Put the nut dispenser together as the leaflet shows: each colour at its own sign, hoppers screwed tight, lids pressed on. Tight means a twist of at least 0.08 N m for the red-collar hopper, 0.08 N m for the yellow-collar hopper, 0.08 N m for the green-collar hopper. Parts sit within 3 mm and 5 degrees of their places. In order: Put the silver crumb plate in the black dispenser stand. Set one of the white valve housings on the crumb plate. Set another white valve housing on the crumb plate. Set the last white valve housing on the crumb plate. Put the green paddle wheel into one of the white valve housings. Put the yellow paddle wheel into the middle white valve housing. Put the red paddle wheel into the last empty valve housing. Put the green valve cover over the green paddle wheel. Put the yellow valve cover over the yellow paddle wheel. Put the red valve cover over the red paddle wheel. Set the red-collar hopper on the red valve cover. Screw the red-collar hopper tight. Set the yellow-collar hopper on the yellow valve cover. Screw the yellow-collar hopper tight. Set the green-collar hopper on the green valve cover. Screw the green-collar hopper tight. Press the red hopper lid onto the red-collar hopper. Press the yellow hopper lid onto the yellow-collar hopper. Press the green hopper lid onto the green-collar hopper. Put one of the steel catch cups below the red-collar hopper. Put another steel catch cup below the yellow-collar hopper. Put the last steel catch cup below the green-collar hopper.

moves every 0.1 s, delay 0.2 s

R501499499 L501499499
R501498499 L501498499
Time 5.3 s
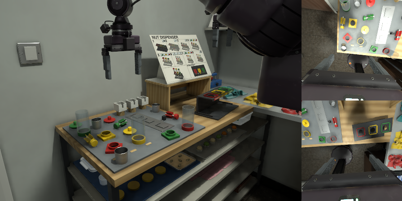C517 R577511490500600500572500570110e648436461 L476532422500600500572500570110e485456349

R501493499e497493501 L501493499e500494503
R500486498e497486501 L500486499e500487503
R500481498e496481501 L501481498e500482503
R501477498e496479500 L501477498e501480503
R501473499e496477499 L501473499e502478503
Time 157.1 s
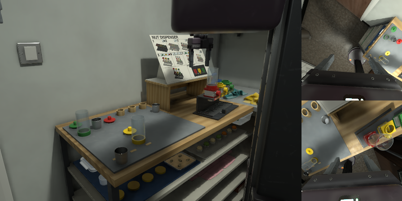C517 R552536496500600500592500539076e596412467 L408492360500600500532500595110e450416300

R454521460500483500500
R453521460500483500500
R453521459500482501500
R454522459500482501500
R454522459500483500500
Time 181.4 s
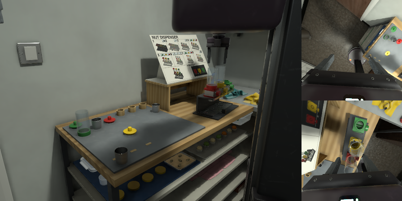C517 R582534529500600500594500465070e610439466 L408492360500600500532500595110e450416299

R443503474500484501500
R443506474500484501500
R445509475500484500500
R447512474499484500500
R445513473499484501500
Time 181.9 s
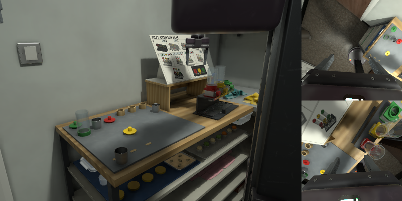C517 R551535515500600500600500497076e605436471 L408492360500600500532500595110e450416299

R444513473500484501500
R444513473500484500500
R444513474500483500500
R445513474500483501500
R447513475500484501500
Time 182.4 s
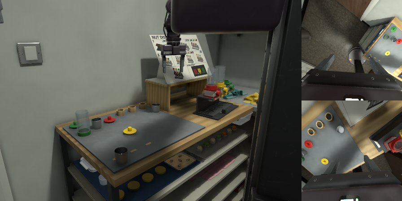C517 R520543501500600499596500528076e590444487 L408492360500600500532500595110e450416299

R447513475501484500500
R447512474501484500500
R446512473500484500500e441522510
R445513473500484501500
R444513474501484501500
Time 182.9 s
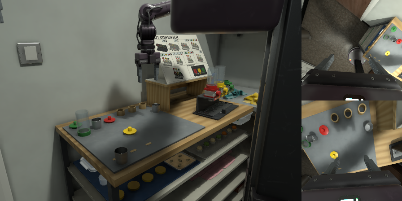C517 R490550487500600500583500556076e563458498 L408492360500600500532500595110e450416299

R446514474500484500500
R447513475500483500500
R447513475500483500500e441510482
R446512474500484501500e441507477
R445511474501484501500
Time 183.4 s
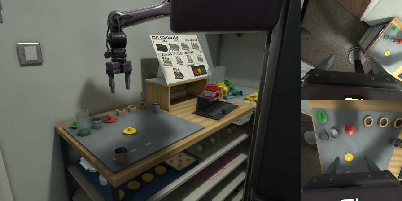C517 R460559473501600499561500579076e530468496 L408492360500600500532500595110e450416299

R445512474501484501500
R450512475500485501500
R459513479500488501500
R470511485500491501500
R481509491500494501500
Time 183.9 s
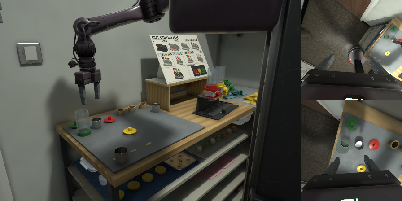C517 R431566459501600500535500594076e500472479 L408492360500600500532500595110e450416299

R490506496500497501500
hold
hold
hold
hold
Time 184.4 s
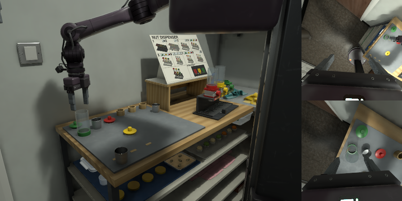C517 R422570455500600500528500596076e491474468 L408492360500600500532500595110e450416299

hold
hold
hold
R503499500
hold
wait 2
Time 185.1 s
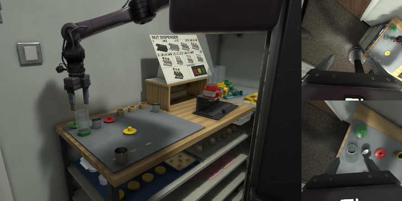C517 R423570455500600500528500596076e491474468 L408492360500600500532500595110e450416299

R501512498
R501525497
R502530498
R502528499
R502521499
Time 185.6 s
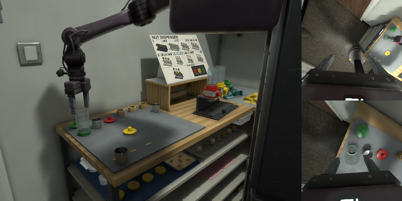C517 R423575455500600500528500596076e491477466 L408492360500600500532500595110e450416299

R503513499
R503506500
hold
hold
R502499499500500500471
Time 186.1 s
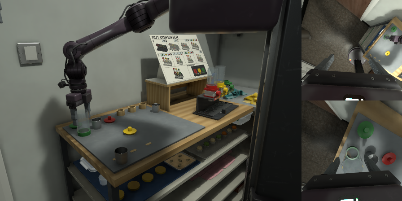C517 R423586455500600500528500596076e489482460 L408492360500600500532500595110e450416299

hold
hold
hold
hold
hold
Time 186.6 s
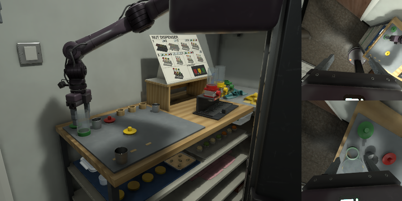C517 R423586454500600500528500596067e489482460 L408492360500600500532500595110e450416299

hold
hold
hold
R503499500500500500490
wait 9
R504485500501499500500
R506471502501498500500e502484515
R513460506500494500500
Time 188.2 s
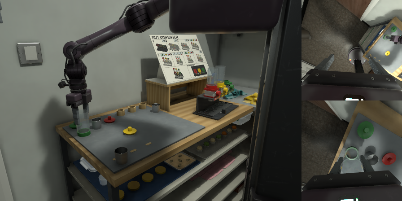C517 R423586455500600499528501596054e489482460 L408492360500600500532500595110e450416299

R525457510499488499500
R539462518499479500500
R551472524500471500500
R556477528500468499500
R555479529500468499500
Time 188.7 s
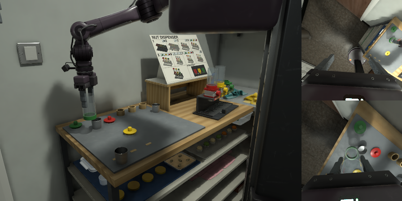C517 R433567460500600500509500600054e500471479 L408492360500600500532500595110e450416299

R556480528500468499500e550480526
R557480526500467499500
R556479526499467500500
R557479528499468500500
R557480528500468499500
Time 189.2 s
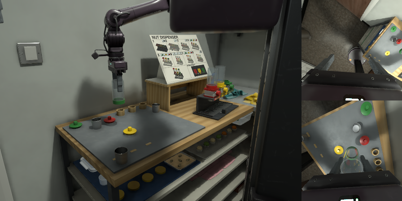C517 R463555476500600501450499586054e529461497 L408492360500600500533500595110e450416299

R555481527501468499500
R555480527500468500500
R556479527500467500500
R556478526500467500500
R556477526500468499500
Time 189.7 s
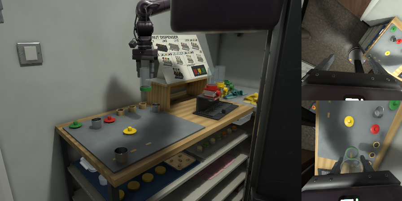C517 R493545492500600500409500542054e564455498 L408492360500600500532500595110e450416299

R555478526500468500500e543488477 Le499501503
R555479526501467500500e537476475
R556479527501467499500e530466475
R554479527500467500500e521459475
R554480525500468500500e514452474
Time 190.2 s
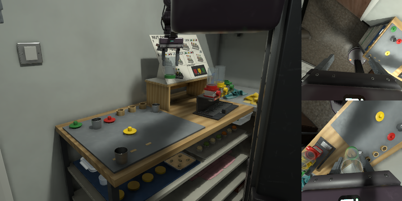C517 R524533508500600500402500481054e592448486 L408492360500600500532500595110e450416299

R554479524501468500500e507454475
R554478525501467500500
R555478526501467500500
R556480526500467500500
R557483526500467500500
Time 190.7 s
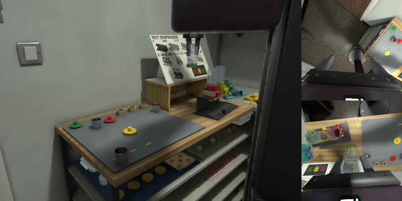C517 R553522523500600500431500428054e600425472 L408492360500600500532500595110e450416299

R558489527500467500500
R558496527501466500500
R555500526501467499500
R550504523501470499500
R538520518500477500500
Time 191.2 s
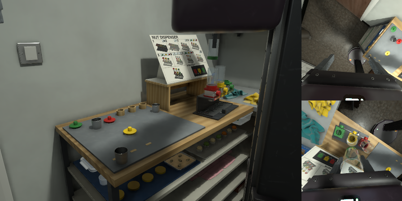C517 R584515539499600500487500401054e597416469 L408492360500600500532500595110e450416299

R525537512500484500500e488518523
R516545508501489499500e486518522
R512545505501492499500e489520519
R507536503501495500500
R505525501501497500500
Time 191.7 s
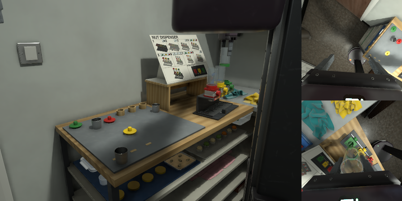C517 R603529550500600500526500404054e589422480 L408492361500600500532500595110e450416299

R504515499
R503508499500499500500
R502503499
hold
hold
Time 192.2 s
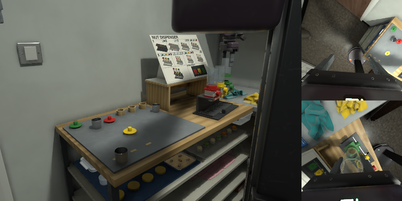C517 R606542551500600500532500405054e588430485 L408492360500600500533500595110e450416299

hold
hold
hold
R500499497
R499499497
hold
